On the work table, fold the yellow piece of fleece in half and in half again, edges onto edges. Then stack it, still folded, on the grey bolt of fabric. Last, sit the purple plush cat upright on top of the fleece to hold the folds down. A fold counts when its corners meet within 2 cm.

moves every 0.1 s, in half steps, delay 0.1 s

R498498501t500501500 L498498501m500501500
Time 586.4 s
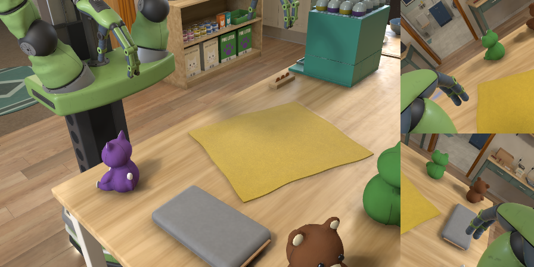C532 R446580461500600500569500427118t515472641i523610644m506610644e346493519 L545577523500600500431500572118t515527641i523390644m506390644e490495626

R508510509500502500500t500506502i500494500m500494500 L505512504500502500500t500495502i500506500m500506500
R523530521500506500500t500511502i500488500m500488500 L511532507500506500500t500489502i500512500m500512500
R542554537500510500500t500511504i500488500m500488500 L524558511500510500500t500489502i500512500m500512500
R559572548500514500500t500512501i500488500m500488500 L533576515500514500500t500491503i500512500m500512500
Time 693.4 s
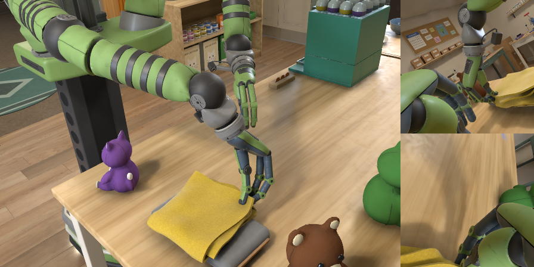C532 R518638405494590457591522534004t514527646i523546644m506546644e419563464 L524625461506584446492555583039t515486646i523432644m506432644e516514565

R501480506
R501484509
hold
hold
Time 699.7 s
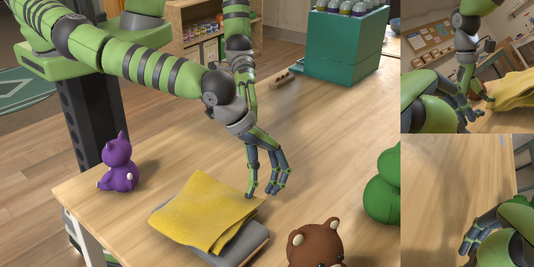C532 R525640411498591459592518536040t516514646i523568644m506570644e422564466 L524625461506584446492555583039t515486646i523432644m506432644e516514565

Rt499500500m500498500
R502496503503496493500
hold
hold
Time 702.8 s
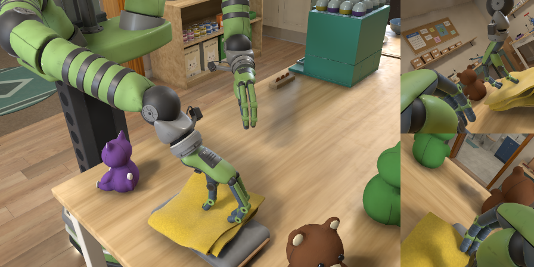C532 R501638395501600500584500445049t516510646i523574644m506574643e399556454 L524625461506584446492555583039t515486646i523432644m506432644e515514565

R476500484500508500500
R481500488498506501500t498496499
Rm500500501
hold
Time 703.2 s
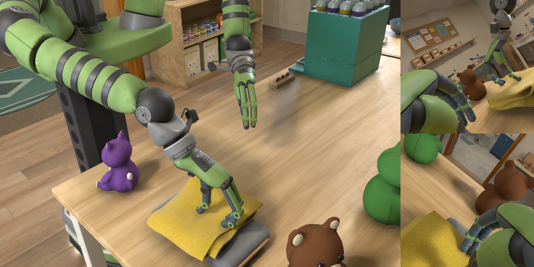C532 R498638393500600500582500442050t515509646i523574644m506574644e397555453 L524625461506584446492555583039t515486646i523432644m506432644e515514565

Rt499497500i500499501m500499501
Rt499497499
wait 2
R498498504i500500499m501500499
R500498507500498500500
R502496511500496500500
R505498516500492500500i501499500
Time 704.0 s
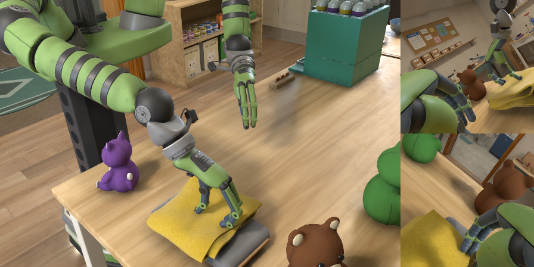C532 R498638393500600500582500443051t514508646i523574644m507573644e397554453 L524625461506584446492555583039t515486646i523432644m506432644e515514565

R507498522500490500500
R508498524500490500500
hold
Rt501498500m499500500
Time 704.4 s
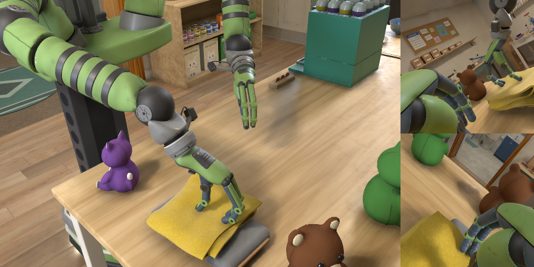C532 R499638395500600500585500447050t513508646i524573644m507573643e396554453 L524625461506584446492555583039t515486646i523432644m506432644e515514565

hold
Rt502498500i499501500
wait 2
Rt501500500
Rm501501501
Rt501501500
R499498506
R502500511500496500500
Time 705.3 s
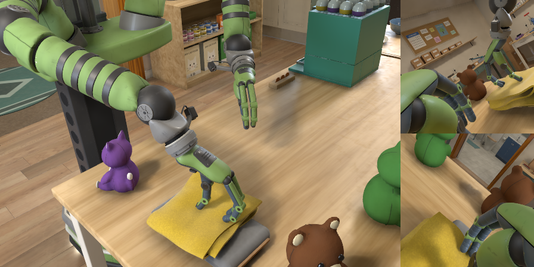C532 R499638396500600500585500447052t515507646i523573644m506574644e396554453 L524625461506584446492555583039t515486646i523432644m506432644e515514565

R502500515500494500500t502501500i501501500
R503500517500492500500
R502494515t501501500m500500499
R500488512
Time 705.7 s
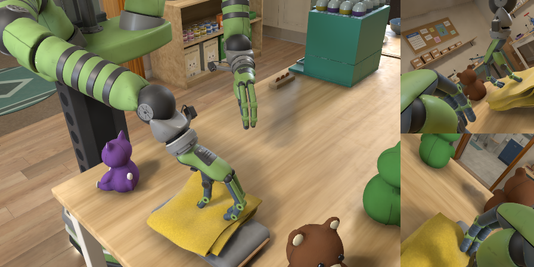C532 R499638398500600500587500450051t515508646i523574644m506574644e396554453 L524625461506584446492555583039t515486646i523432644m506432644e515514565

R498474508499500498500e491496496
R496456505497504495500e482478494
R495452503496506493500
Rt499499500
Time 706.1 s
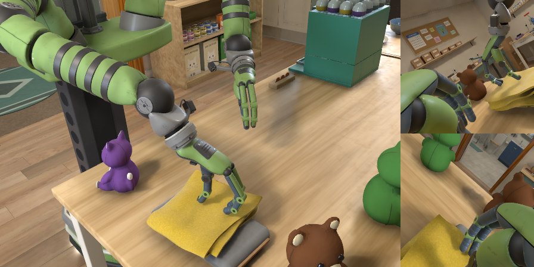C532 R499633398502600499586498449050t516509646i524574644m506574643e393551452 L524625461506584446492555583039t515486646i523432644m506432644e515514565

R499482503i499499500
R499494503
hold
hold
R506496506495488503500t500503500i500498500m500498500
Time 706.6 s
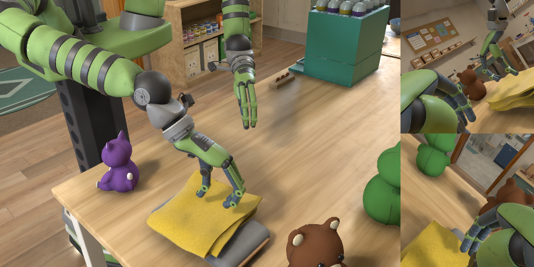C532 R499631398503600498586496448051t515508646i523573644m506574643e392549452 L524625461506584446492555583039t515486646i523432644m506432644e515514565

R515496509488474507500t500505500i500495500m500496500
R524494516483458511500m500496500
R529494517478450514500t500504500i500496500m500496500
R531496519476444515500t500507501i500496499m500498500
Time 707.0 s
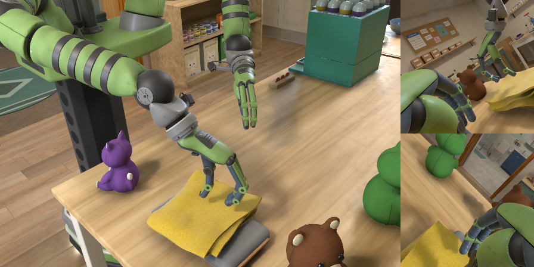C532 R502630399500600492592497462041t515513646i523568644m506570643e395551453 L524625461506584446492555583039t515486646i523432644m506432644e515514565

R532496520475442516500t500501500i500499500
R532498520475440516500t500499500m500499500
R534496521475440516500
R534498521475440516500
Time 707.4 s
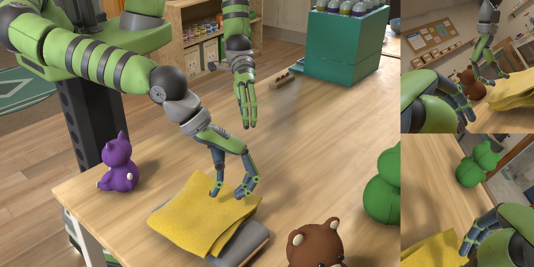C532 R507630401496597478600503494038t515515647i523567644m506568643e401554454 L524625461506584446492555583039t515486646i523432644m506432644e515514565

R538500523475440516500
R535502523473440517500e548530524
R535508523475440516500e550530528
R528520518478450514500e546534525
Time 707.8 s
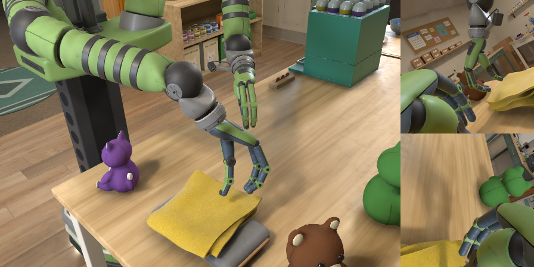C532 R513630403497593463596513526038t515514647i523567644m506568643e408558458 L524625461506584446492555583039t515486646i523432644m506432644e515514565

R523536514483462511500
R513544509490478506500
R505544504
R499530503498496501500
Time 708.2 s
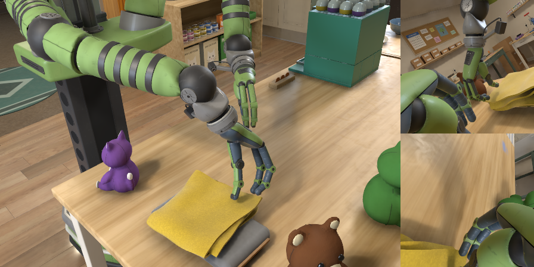C532 R517636405501589454587522543038t515514647i523567644m506568643e413563461 L524625461506584446492555583039t515486646i523432644m506432644e515514565

hold
hold
hold
R499500503
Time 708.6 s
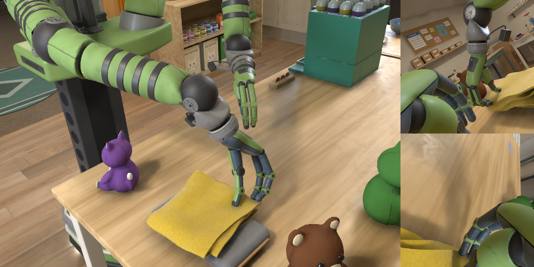C532 R517639405501589454587522544038t515514646i523567644m506568643e414564461 L524625461506584446492555583039t515486646i523432644m506432644e515514565

hold
Ri503491501m500491502
hold
Ri501491501m500491502
Ri498490500m500489499
Ri498490499m500489498
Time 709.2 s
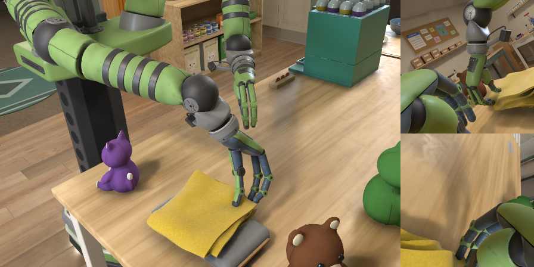C532 R517639405501589454587522544030t515514646i525558645m506558646e414564461 L524625461506584446492555583039t515486646i523432644m506432644e515514565

Rm500492498
hold
hold
hold
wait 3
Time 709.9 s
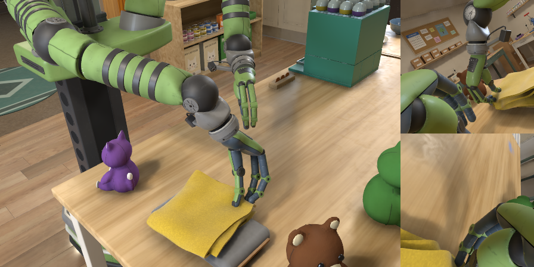C532 R517639405501589454587522544021t515513646i524550644m506549644e414564461 L524625461506584446492555583039t515486646i523432644m506432644e515514565

R497498502
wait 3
Ri498492495m499491493
hold
Ri498492495m499492493
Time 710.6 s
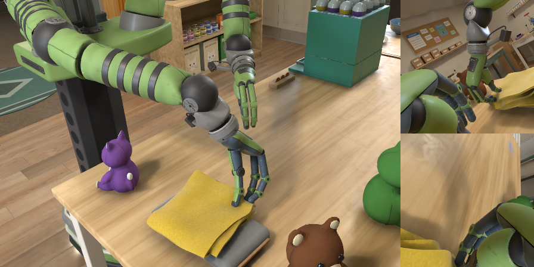C532 R517639405501589454587522544017t515514646i523546642m506544640e414564461 L524625461506584446492555583039t515486646i523432644m506432644e515514565

Ri498494495m500497496
hold
hold
hold
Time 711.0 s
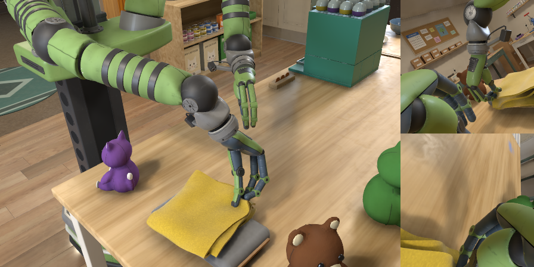C532 R517639405501589454587522544011t515513646i520539636m505539634e414564461 L524625461506584446492555583039t515486646i523432644m506432644e515514565

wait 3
Rt500503500i503532508m501525509
Rt500501500i502538509m501523509
Ri502530506m500520507
Ri500508501m500512502
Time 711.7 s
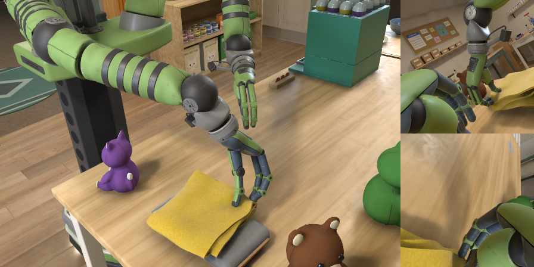C532 R517639405501589454587522544038t515514646i523573645m506561643e414564461 L524625461506584446492555583039t515486646i523432644m506432644e515514565

Rt501499500i500496499
Ri500495499
hold
hold
Ri500499500
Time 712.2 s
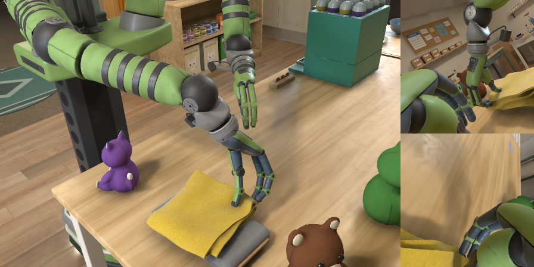C532 R517639405501589454587522544041t515513646i523568644m506569644e414564461 L524625461506584446492555583039t515486646i523432644m506432644e515514565

hold
hold
Rt500499500
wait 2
R499496503
R500494504
R500484504
R501470506
R501464506
hold
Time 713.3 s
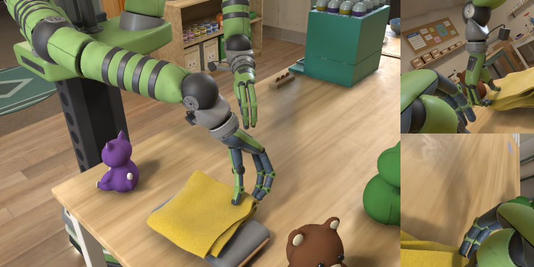C532 R517636405501589454587522544041t515513646i523568644m506569644e414562461 L524625461506584446492555583039t515486646i523432644m506432644e515514565

Rt500501500
hold
hold
hold
hold
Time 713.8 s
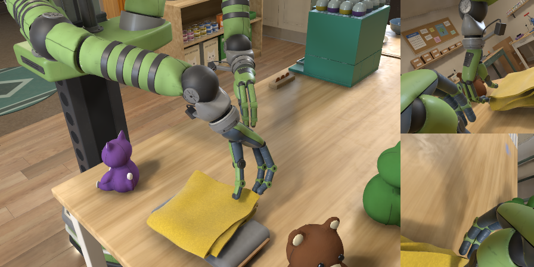C532 R517634405501589454587522544040t515513646i523568644m506569644e413561461 L524625461506584446492555583039t515486646i523432644m506432644e515514565

hold
R493484500507516496500t500497500i500503500m500503500
R485470495514532492500t500495499i500505500m500505500
R472458489521550485500m500504500
R464454485524560482500t500497500
R458462482528566480500e446470475 Le501504497
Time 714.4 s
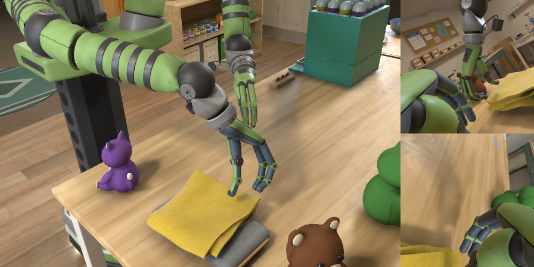C532 R515630404498592461595515529048t515511646i523573644m506573644e408556457 L524625461505584446492555583039t515486646i523432644m506432644e515514565

R457472480531570481500e453476478
R453484478531570481500e450482480
R452488476531570481500
R448492474529570479500
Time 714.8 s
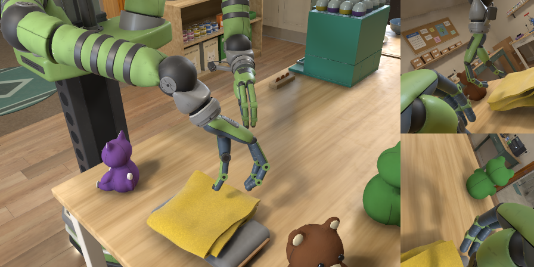C532 R509626402496597476600504497050t515508646i523573644m506573644e401553455 L524625461506584446492555583039t515486646i523432644m506432644e515514565

R449492475528568480500
R454494479524558482500
R462496484520548487500
R476498492514530492500
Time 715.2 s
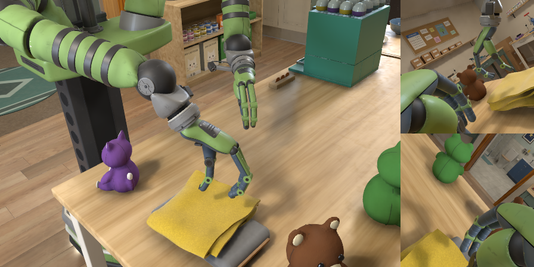C532 R500626398501600494590496457050t515508646i523573644m506573644e392546452 L524625461506584446492555583039t515486646i523432644m506432644e515514565

R487498499
R496496500
R498496501500502500500
hold
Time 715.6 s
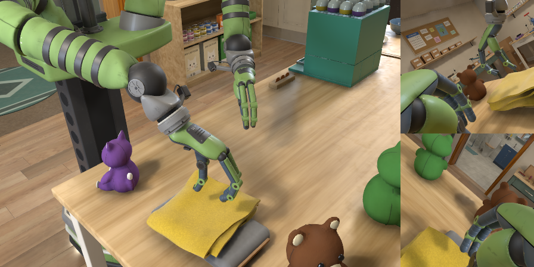C532 R498626397504600498585496448050t515508646i523573644m506573644e391545451 L524625461506584446492555583039t515486646i523432644m506432644e515514565

hold
hold
R501524502502500503500
R503548498504500507500
R504562500
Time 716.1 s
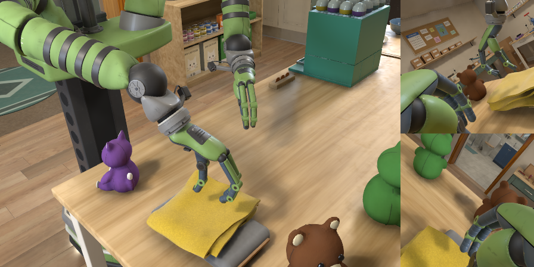C532 R498629397502600499585498448050t515508646i523573644m506573644e392548452 L524625461506584446492555583039t515486646i523432644m506432644e515514565

R503558501e524550504
R499544503
R499532503
R501518506
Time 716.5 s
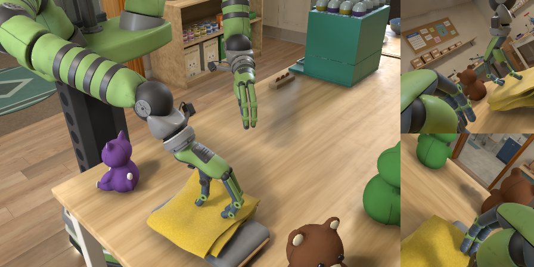C532 R498637397500600500585500448050t515508646i523573644m506573644e395554452 L524625461506584446492555583039t515486646i523432644m506432644e515514565

R504506510
R507502515
R509500518
R509502522
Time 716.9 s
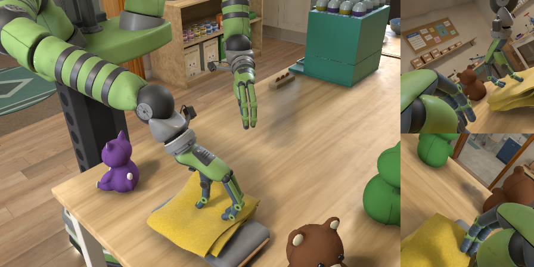C532 R499638398500600500585500448051t514508646i523573643m506573644e395554452 L524625461506584446492555583039t515486646i523432644m506432644e515514565

R509500522t502500500
R509500522
R508500521i501500501
R505492516t502501500m500501500
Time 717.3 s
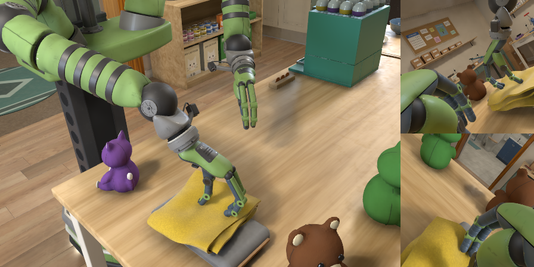C532 R500638400500600500585500448051t514507646i523573644m506573644e396552453 L524625461506584446492555583039t515486646i523432644m506432644e515514565

R503480512t503501500
R500452507
R499428506i500501500e490466499
R497432502t499499499i499500499e492472498
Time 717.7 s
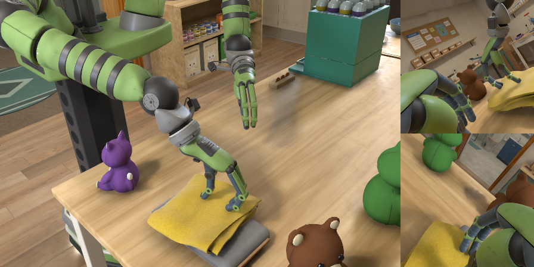C532 R501632401500600500585500448050t517509646i524573644m506574644e395548453 L524625461506584446492555583039t515486646i523432644m506432644e515514565

Rt498499500
R498482501m500499500
hold
hold
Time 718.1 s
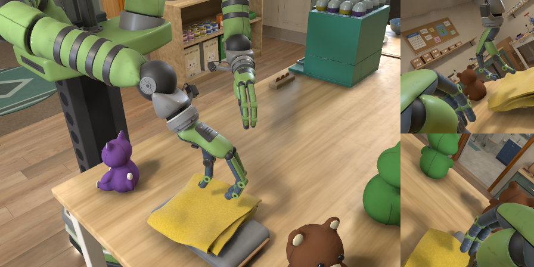C532 R501627401500600500585500448050t515508646i523573643m506573644e394546452 L524625461506584446492555583039t515486646i523432644m506432644e515514565

hold
hold
R480478517497504499500t500497499i500503500m500503500
R458458531495510496500t500491498i500509500m500509500
R433434547494518494500t500486497i500514500m500514500
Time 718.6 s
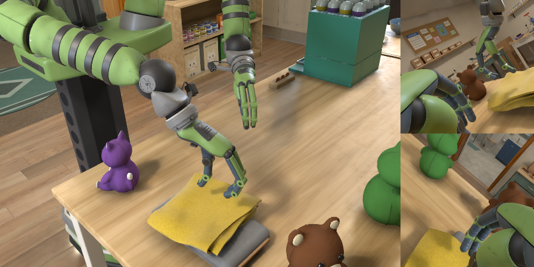C532 R500626402501600500585499447053t515507646i523575643m506575644e393545452 L524625461505584446492555583039t515486646i523432644m506432644e515514565

R418422558493522493500t500482497i500517500m500517500e415378508
R411416565493522493500t500483500i500517500m500518500e412376517
R408416567493524493500t500485499i500514500m500515500e410384526
R403420570493526493500t501495500e411392532
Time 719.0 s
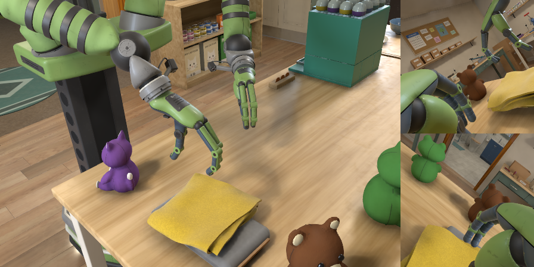C532 R485612412505600494577492437096t515487645i523598644m506598644e376521454 L524625461505584446492555583039t515486646i523432644m506432644e515514565

R397430574493526493500t500493498e411406535
R392446577493526493500
R389462579493526493500
R387482583492526491500
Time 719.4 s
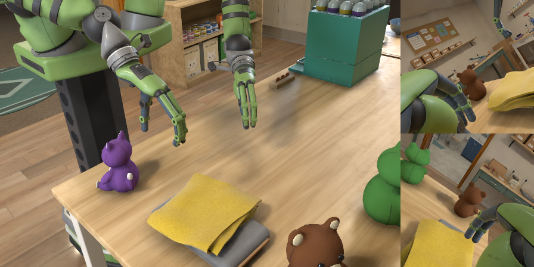C532 R468603423509599488566486427106t515481644i523601644m506602644e361506460 L524625461505584446492555583039t515486646i523432644m506432644e515514565

R387498583490526492500t500500499
R387514583491526494500
R389522579493526493500
R401526571494522494500
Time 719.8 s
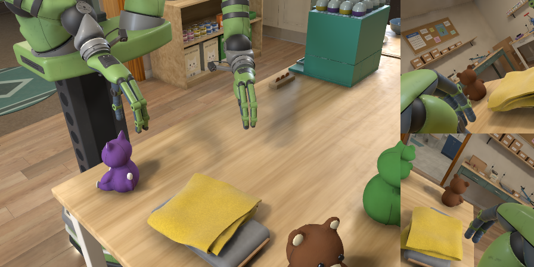C532 R450604436511598482554479419106t515481643i523601644m506602644e349501465 L524625461505584446492555583039t515486646i523432644m506432644e515514565

R415524560494518494500
R446516541496512498500
R472508522
hold
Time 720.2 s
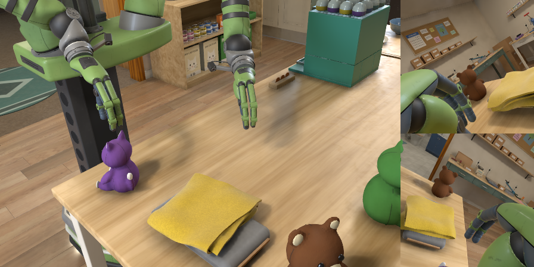C532 R439607443512597479547475415106t515481643i523601644m506602644e343501466 L524625461506584446492555583039t515486646i523432644m506432644e515514565

hold
R499498503500500500500
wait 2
R503526501
R504556500
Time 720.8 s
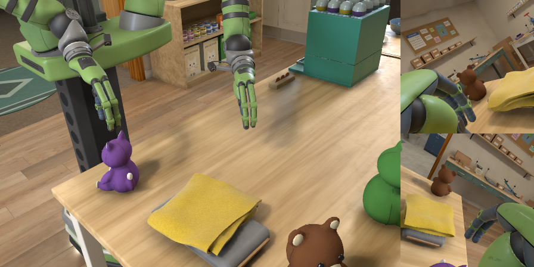C532 R439608443512597478547475415106t515481643i523601644m506602644e343502465 L524625461506584446492555583039t515486646i523432644m506432644e515514565

R508588495
R510602489
R510596489
R507580489
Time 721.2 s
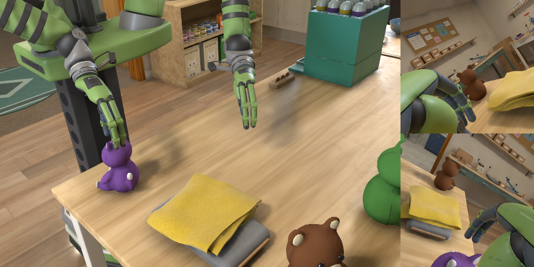C532 R441623441512597479547476415106t515481643i523601644m506602644e346517457 L524625461506584446492555583039t515486646i523432644m506432644e515514565

R506550494
hold
R501508502
hold
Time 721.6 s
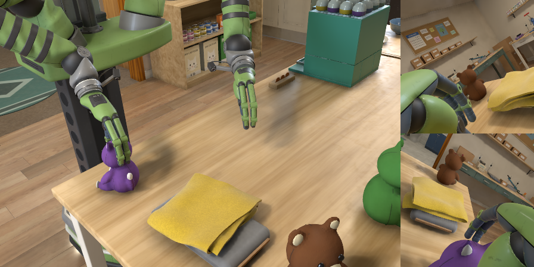C532 R441630440512597479547476415106t515481643i523601644m506602644e347524454 L524625461506584446492555583039t515486646i523432644m506432644e515514565

hold
hold
Rt500505502i500494500m500494500
Rt500508502i500488500m500489500
Rt500512501i500488500m500488500
